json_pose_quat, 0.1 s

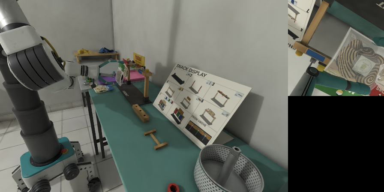R 482 -230 174, 93 -28 -22, 29 96 1, 130, tips 0 53 155, 70 40 199, -70 39 199. Base. Camera 29 -911 441, 62 65 -45, 74 -67 4
{"arm": {"position": [0.482, -0.230, 0.174], "rotation": [0.618, 0.116, 0.773, -0.089], "gripper": 0.130, "thumb": [0.000, 0.053, 0.155], "index": [0.070, 0.040, 0.199], "middle": [-0.070, 0.039, 0.199]}, "base": [0.000, 0.000, 0.000]}

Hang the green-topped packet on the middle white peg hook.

{"arm": {"position": [0.501, -0.214, 0.177], "rotation": [0.679, 0.103, 0.721, -0.097], "gripper": 0.115, "index": [0.055, 0.038, 0.201], "middle": [-0.055, 0.037, 0.201]}}
